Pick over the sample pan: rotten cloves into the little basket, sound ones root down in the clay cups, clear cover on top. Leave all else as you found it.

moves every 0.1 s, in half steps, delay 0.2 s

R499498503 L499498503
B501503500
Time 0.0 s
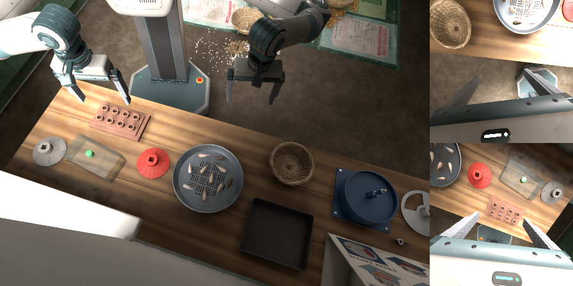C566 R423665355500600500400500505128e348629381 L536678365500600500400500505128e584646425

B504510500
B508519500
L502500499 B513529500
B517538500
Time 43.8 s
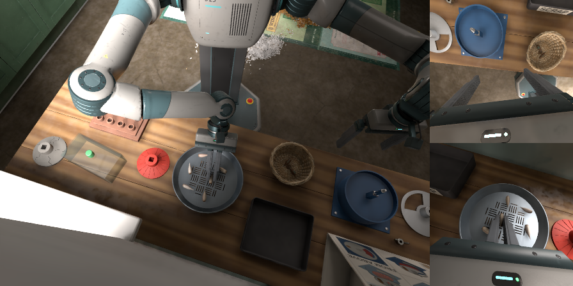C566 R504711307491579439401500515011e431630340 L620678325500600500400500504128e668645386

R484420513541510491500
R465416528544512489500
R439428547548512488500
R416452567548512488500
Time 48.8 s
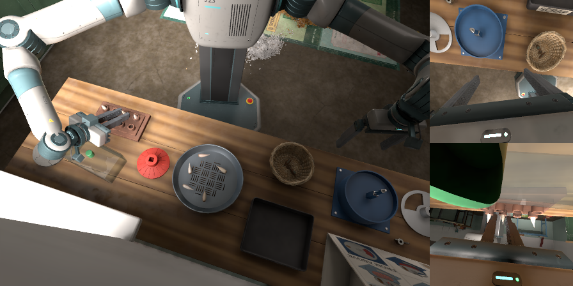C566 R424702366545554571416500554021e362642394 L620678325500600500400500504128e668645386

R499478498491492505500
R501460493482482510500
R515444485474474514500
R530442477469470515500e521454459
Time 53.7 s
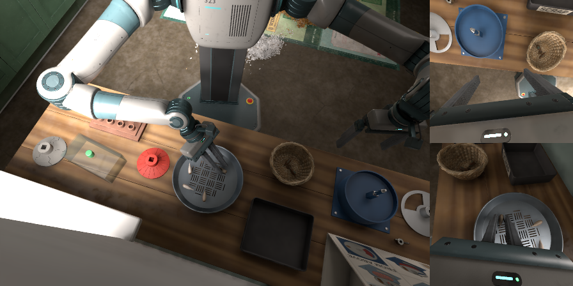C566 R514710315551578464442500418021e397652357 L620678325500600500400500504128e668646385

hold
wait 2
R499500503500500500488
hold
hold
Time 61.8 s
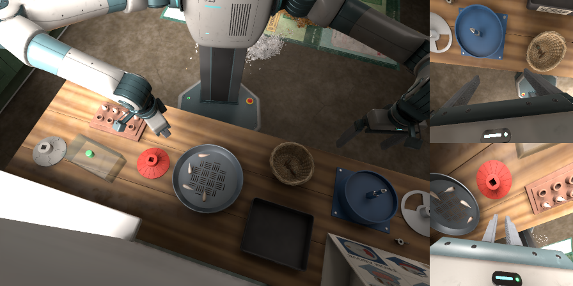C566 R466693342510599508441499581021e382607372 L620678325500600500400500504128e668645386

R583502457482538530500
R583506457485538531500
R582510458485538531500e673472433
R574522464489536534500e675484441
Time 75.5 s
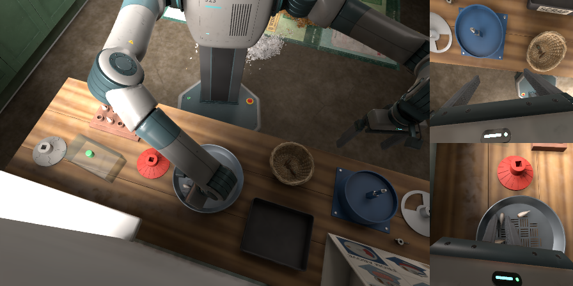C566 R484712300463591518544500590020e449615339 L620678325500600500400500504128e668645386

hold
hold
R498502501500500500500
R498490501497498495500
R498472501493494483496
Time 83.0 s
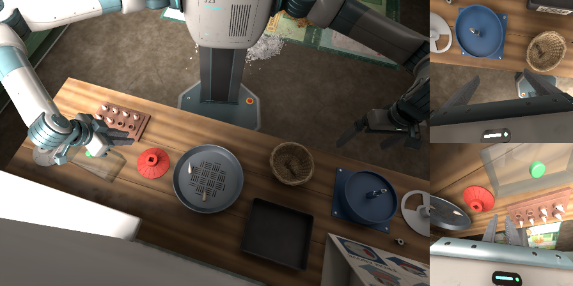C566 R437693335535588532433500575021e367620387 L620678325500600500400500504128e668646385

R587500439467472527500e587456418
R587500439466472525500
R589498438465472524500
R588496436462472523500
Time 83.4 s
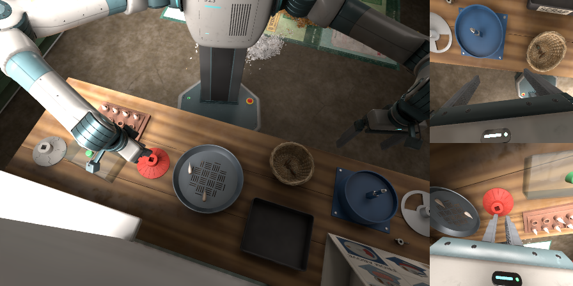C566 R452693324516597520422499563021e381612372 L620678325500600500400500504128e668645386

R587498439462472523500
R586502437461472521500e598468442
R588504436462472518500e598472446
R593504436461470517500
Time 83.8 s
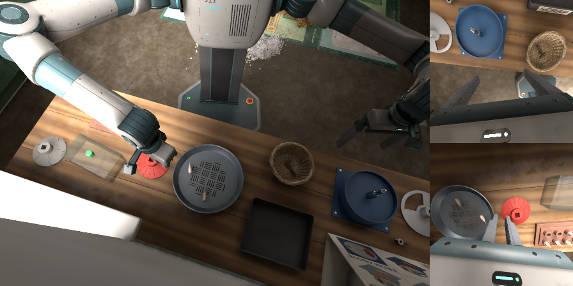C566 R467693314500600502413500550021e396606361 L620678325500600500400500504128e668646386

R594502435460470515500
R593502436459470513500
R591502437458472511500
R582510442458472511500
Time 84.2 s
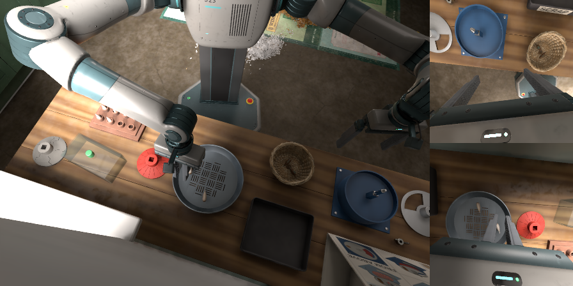C566 R482694303492598480406500534021e412601352 L620678325500600500400500504128e668645386

R570524448457472510500
R551538461458472507500
R529546477460472506500e524532482
R514542492465476503500e509532488
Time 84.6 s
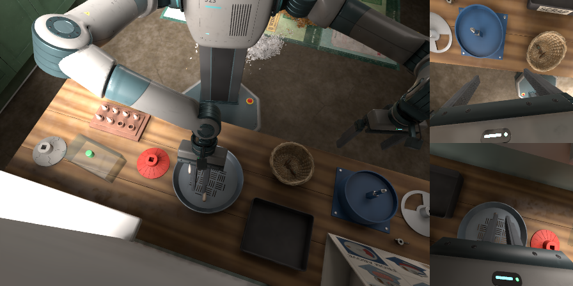C566 R495696293491590456402500519021e426601347 L620678325500600500400500504128e668645386

R505528502473482501500
R503516505484490500500
hold
hold
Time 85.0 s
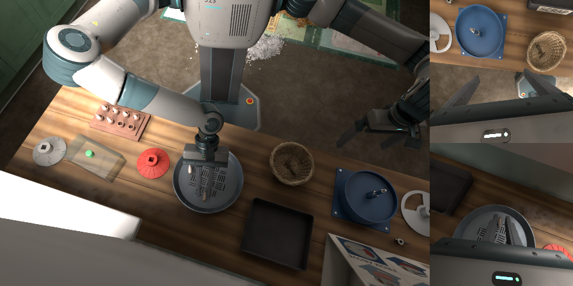C566 R498703291496580440400500507021e429606345 L620678325500600500400500504128e668645386

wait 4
R496498502
R494498501
hold
hold
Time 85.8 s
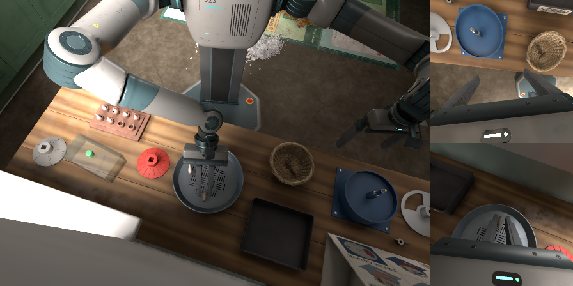C566 R499704292497579438400500505021e428607345 L620678325500600500400500504128e668645386

R496498502
hold
hold
R500512500
R502526499
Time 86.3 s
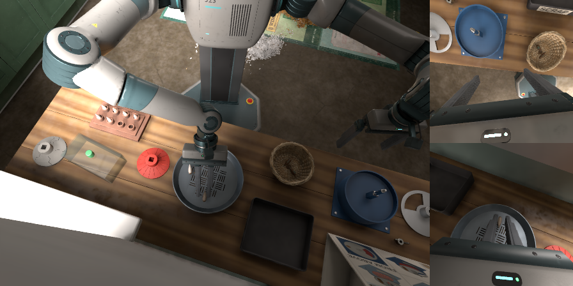C566 R498704291497579438400500506021e428607345 L620678325500600500400500504128e668645386

R503536501
R501538502
R499530503
R499520503
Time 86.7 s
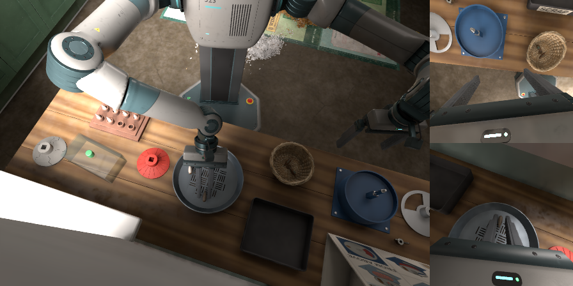C566 R498708291497579439400500506021e429610344 L620678325500600500400500504128e668645386

hold
hold
hold
R498500501500500500487
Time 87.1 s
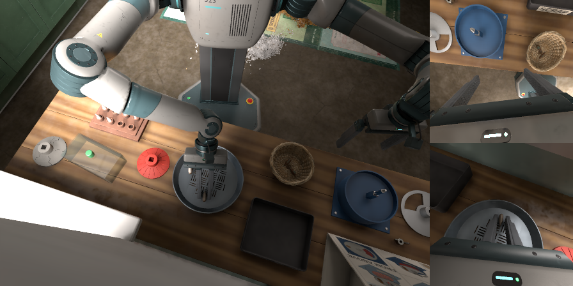C566 R498711291497579438400500506022e429613343 L620678325500600500400500504128e668645386

hold
hold
hold
R498490501506498499500
R496472502518494499497
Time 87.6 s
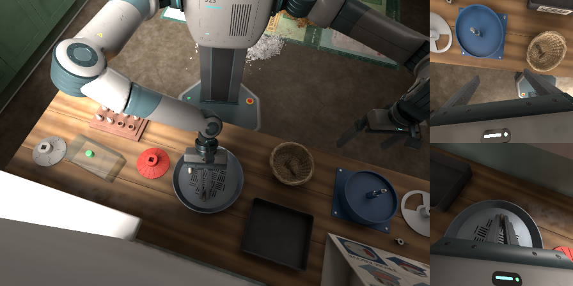C566 R499711291497579438400500506011e429613343 L620678325500600500400500504128e668645386

R493444504531490499504
R487416514540486499500
R470410532547484499500
R446422555549484498500
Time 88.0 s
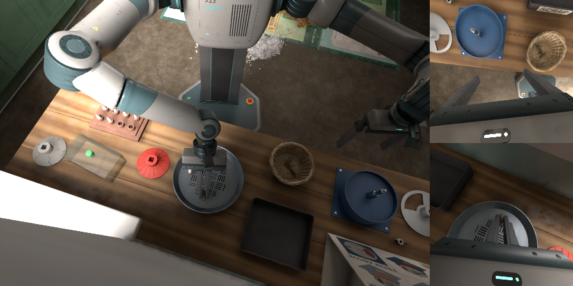C566 R498707291498585447400499502011e428609344 L620678325500600500400500504128e668645386

R422446574550484500500
R402470583549484503500
R396486589550484504500e423502538
R393494592551484506500e430510534
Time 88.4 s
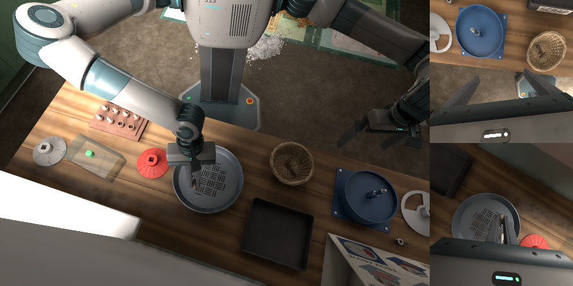C566 R489695299502596471400500493011e418599351 L620678325500600500400500504128e668645386

R393494592551484506500e438514529
R391494592550484509500e444518526
R390494590550484509500e453520523
R389494593550486512500e460520519
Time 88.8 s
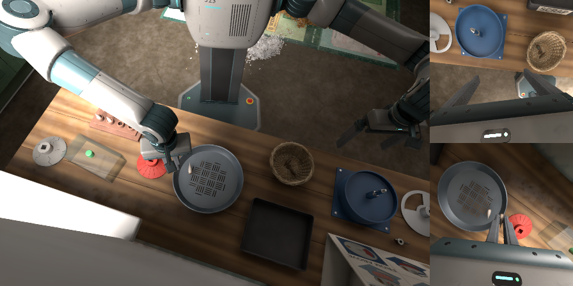C566 R472693313501600498401500484011e405599357 L620678325500600500400500504128e668646386

R390494594551486513500e466520516
R390492594549484514500e471518514
R390492594550484516500e476518511
R391492592550484516500e478520510
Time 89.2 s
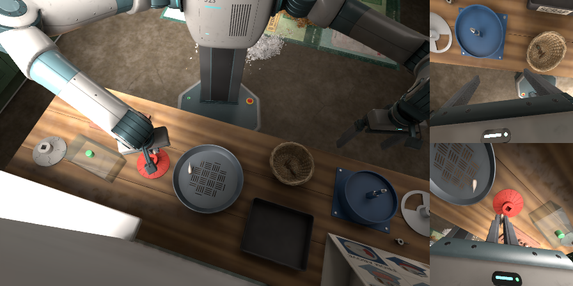C566 R455692327494597525403500476011e396601362 L620678325500600500400500504128e668645386

R389492593550484516500e481520508
R390492590549484519500
R393498588547484520500
R403508580548484522500
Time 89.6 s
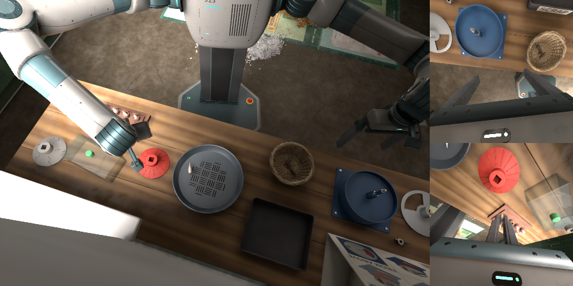C566 R438691342484586549406501467011e391604365 L620678325500600500400500504128e668645386

R422518565546484522500
R447530545544484522500e539546454
R470532525537486518500
R489526513526490513500
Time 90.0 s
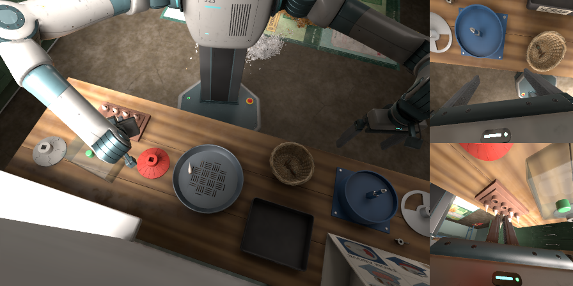C566 R423693354471568567409500459011e389609365 L620678325500600500400500504128e668645386

R495516507516494509500
hold
hold
hold
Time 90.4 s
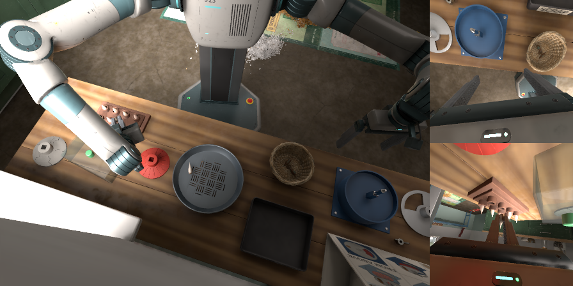C566 R421697356462555574411500454011e395614358 L620678325500600500400500504128e668645386

R498500501
hold
hold
hold
R499500503
R501500502
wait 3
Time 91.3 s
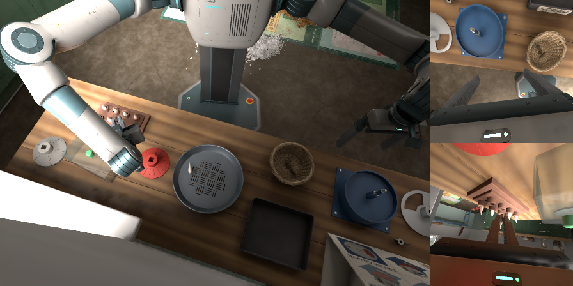C566 R421697356461554575411500454011e396615358 L620678325500600500400500504128e668645386

hold
R504502503
R505504502
R507508501
R504512500
R503516501
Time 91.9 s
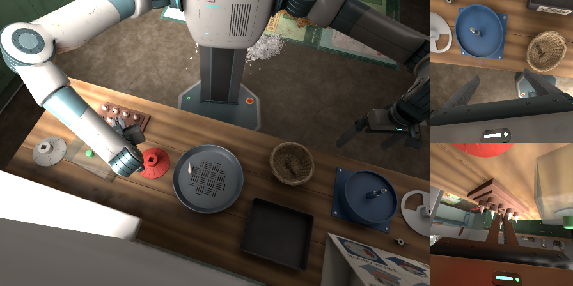C566 R421698356461554575411500454011e397616357 L620678325500600500400500504128e668645386

R501518502
R501516502
R498514501
hold
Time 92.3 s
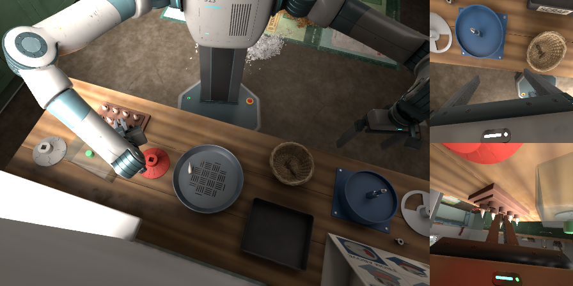C566 R422700355462554575411500454011e398617356 L620678325500600500400500504128e668645386

hold
hold
hold
hold
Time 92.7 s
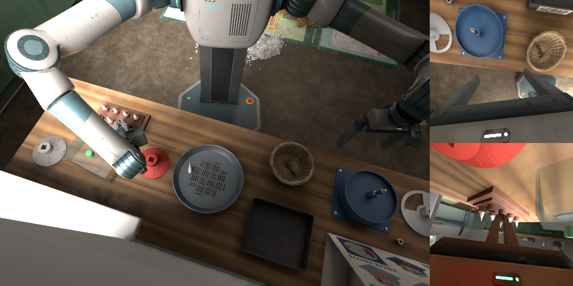C566 R422702356461554575411500454011e398619356 L620678325500600500400500504128e668645386

R503500501497500499514
R503500501497500499510
hold
hold
R500490500494500497500
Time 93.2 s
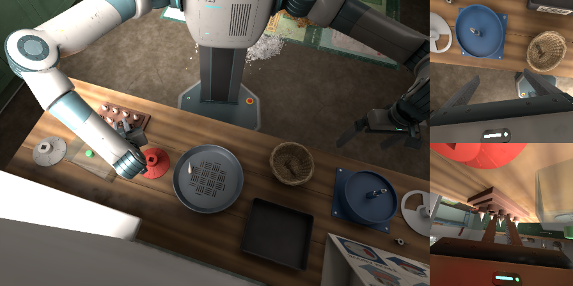C566 R422702355461554575411499454021e398619356 L620678325500600500400500504128e668645386

R502472499484504491500
R513456491471506484500e463446541
R528446480462510480500e460436547
R545450471457510480500
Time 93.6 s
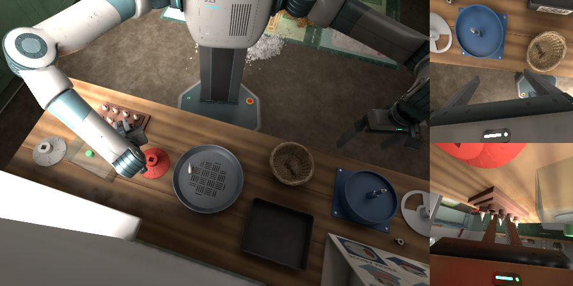C566 R422701355462557573411499454021e396617357 L620678325500600500400500504128e668645386

R562462459455512481500
R573478454455512481500
R577492449455512481500e496474514
R580500450455510481500
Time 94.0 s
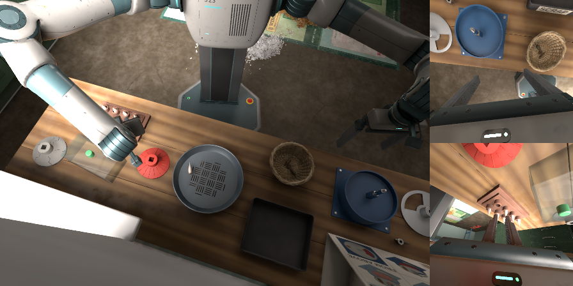C566 R429693351473576559409499459021e390607364 L620678325500600500400500504128e668645386

R581502449454510482500
R583502448454510482500
R583502448454512482500e502486504
R583502448454512482500e505486502
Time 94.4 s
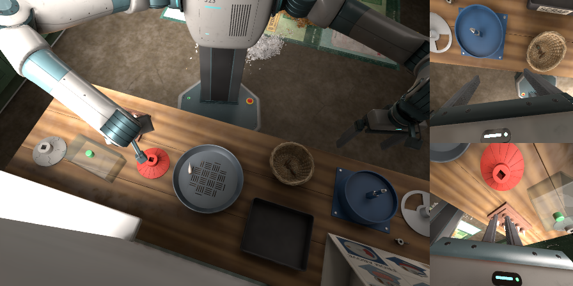C566 R442692342484590540406499465021e390603367 L620678325500600500400500504128e668646386

R583502448453512485500
R584502450453510485500
R584502450451510486500
R584504450451510486500
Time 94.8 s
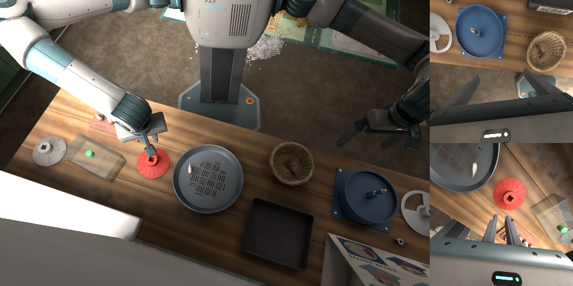C566 R455693334495599516404499471021e390600367 L620678325500600500400500504128e668646386

R582506450452512487500e530490479
R581506451452512487500
R581508451450510488500
R575516454451510490500
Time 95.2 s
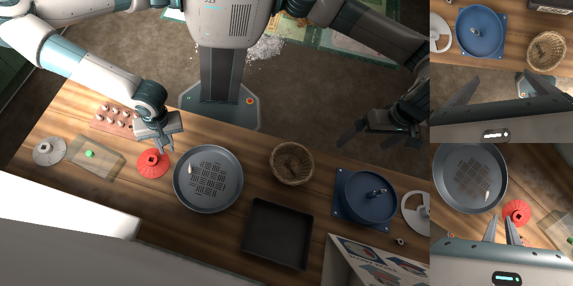C566 R469694325502599489403499477021e394599365 L620678325500600500400500504128e668646386

R565528460451510490500
R547540470452510492500
R528546480452510492500
R513540491458508493500
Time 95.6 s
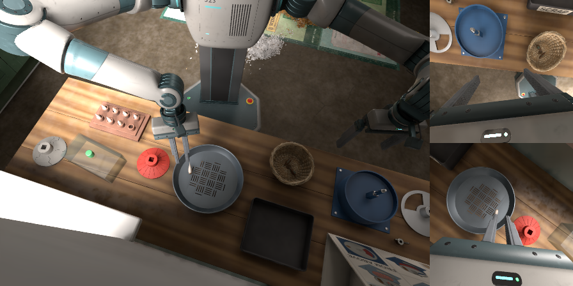C566 R482696317505593463401499483021e402600359 L620678325500600500400500504128e668646386

R505526497469506494500
R503514501479504495500
hold
hold
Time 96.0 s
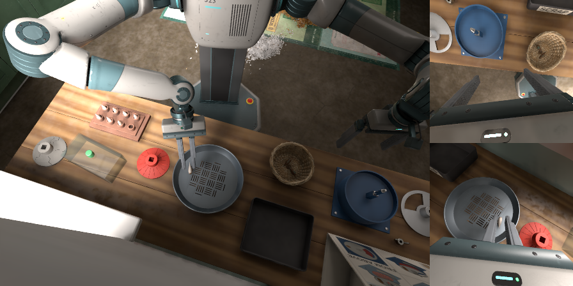C566 R485703315506581442401500488021e405611353 L620678325500600500400500504128e668646386

hold
hold
R499512503500502500500
R499524503500506500500e516516487
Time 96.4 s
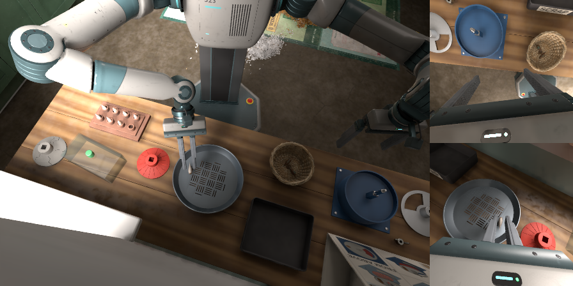C566 R486704315507578438401500489021e405613352 L620678325500600500400500504128e668645386

R499534503503508501500
R497536504
R497528504
R497520504
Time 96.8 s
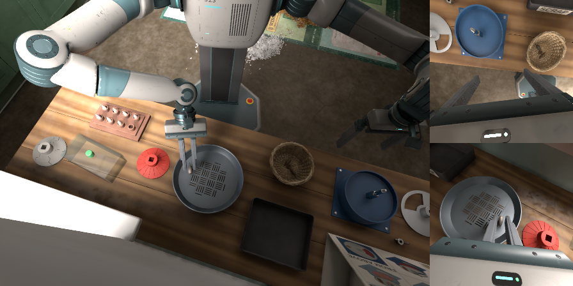C566 R486708315505579438400500492021e407615351 L620678325500600500400500504128e668645386

hold
hold
hold
R498500501500500500488
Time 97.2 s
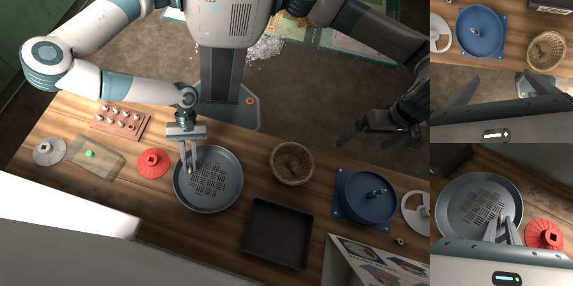C566 R486711315504579439400500493021e408618350 L620678325500600500400500504128e668645386

hold
hold
R498500501499500498497
R498500501499500498497
R498500501500500500497
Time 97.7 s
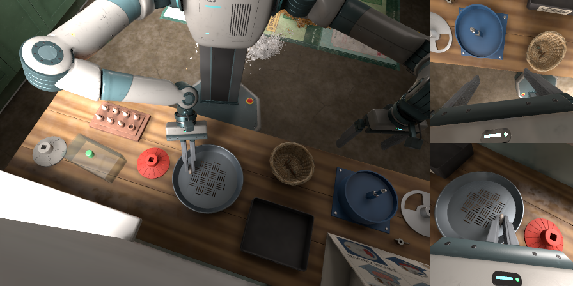C566 R486711315504579439400500493011e408618350 L620678325500600500400500504128e668645386

R496498502
R496482502513498502500
R495462503524494503500
R495440503538490502500
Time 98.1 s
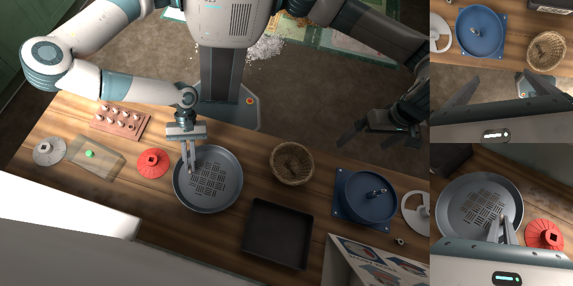C566 R486711315504579439400500493011e408619350 L620678325500600500400500504128e668645386

R491428509545488503500
R479426520548488504500
R464432531549488505500
R448450542549488505500
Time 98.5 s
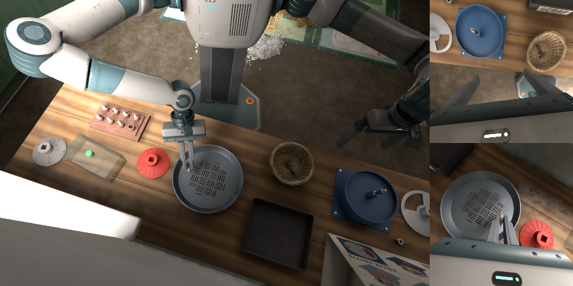C566 R485704315505588453401499489011e406607354 L620678325500600500400500504128e668645386

R436466549549488507500
R427480554549488507500
R423486556549488510500
R424488557549488510500e482508512
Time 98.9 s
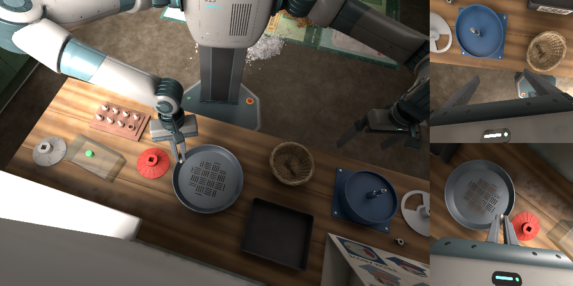C566 R478695320504598479402500482011e400597361 L620678325500600500400500504128e668645386

R424488557550488512500
R424490557549488514500
R426490556549488514500
R424492557547488515500
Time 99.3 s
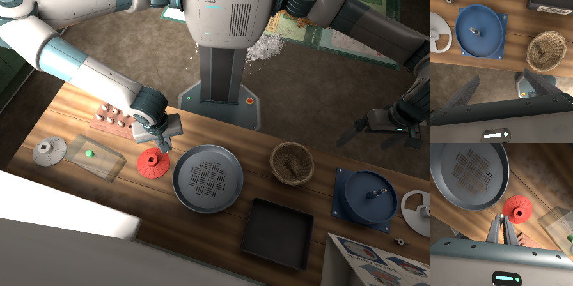C566 R465693329499600506403500475011e395598364 L620678325500600500400500504128e668645386

R424492557547488515500e507516487
R424494557548488517500e510516485
R424494557546488518500e513518482
R425496555546488518500e515524481
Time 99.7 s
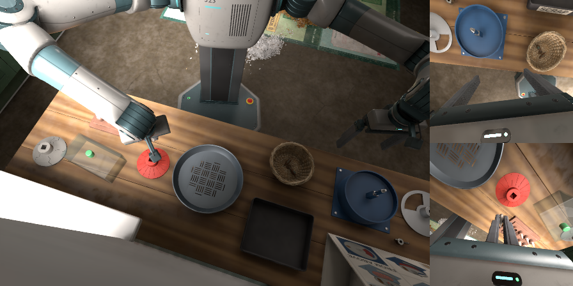C566 R453692338490594532405500469011e394601364 L620678325500600500400500504128e668645386

R424498553546488518500e514528479
R429504550546488521500e521534475
R435510544546488521500e527538469
R453520535544488522500
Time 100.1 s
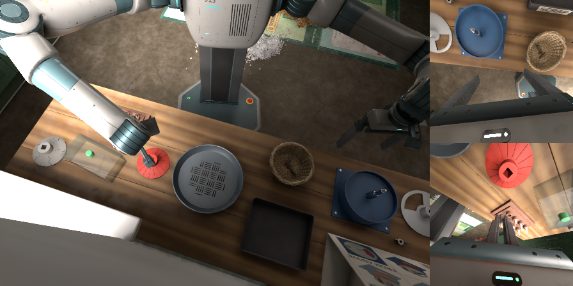C566 R441692346479581554407500463011e396604361 L620678325500600500400500504128e668645386

R469528522540488519500
R484528513531490515500
R492520507522494511500
R496510505
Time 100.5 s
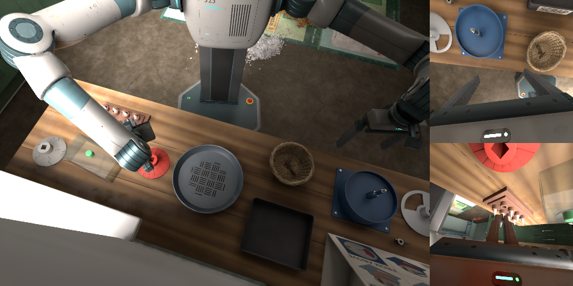C566 R432694352466563570410500457011e401611356 L620678325500600500400500504128e668646386

R497504504504498503500
hold
hold
hold
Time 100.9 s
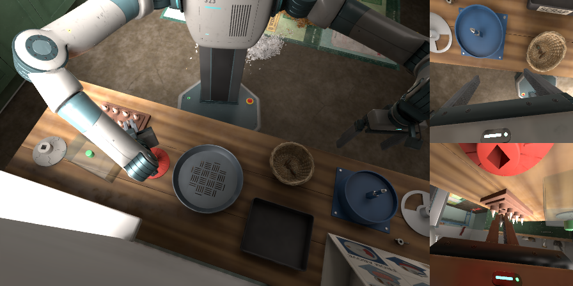C566 R432697353461554575411500454011e405615352 L620678325500600500400500504128e668646386

R500506500
R499514498
R499522498
R500524500
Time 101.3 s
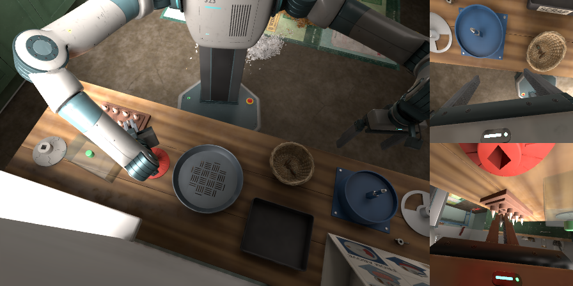C566 R432698353461554575411500454011e405616352 L620678325500600500400500504128e668646386

R500520500
R500516500
hold
R499504503
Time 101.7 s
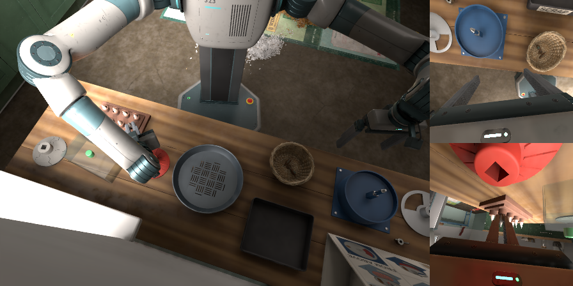C566 R432701352461554575411500454011e406618351 L620678325500600500400500504128e668646386

hold
hold
R499502503500500500516
hold
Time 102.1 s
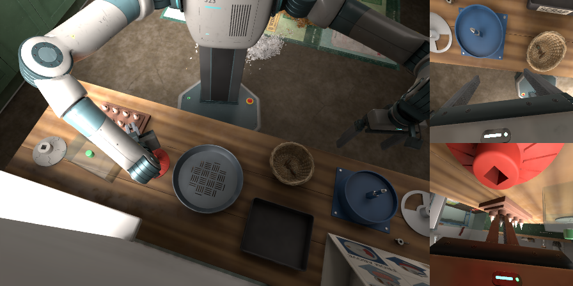C566 R432702352461554575411500454011e406619351 L620678325500600500400500504128e668646386

hold
hold
R498494501496502497500
R499480498487504493500e483472514
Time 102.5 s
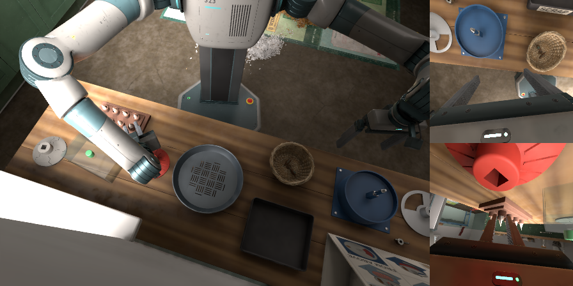C566 R432702352461554575411500454027e406619351 L620678325500600500400500504128e668646386

R499462494477508487500e463450532
R490444485469512485500e444436549
R479436475464514483500e433436561
R463440461461516483500e428444569
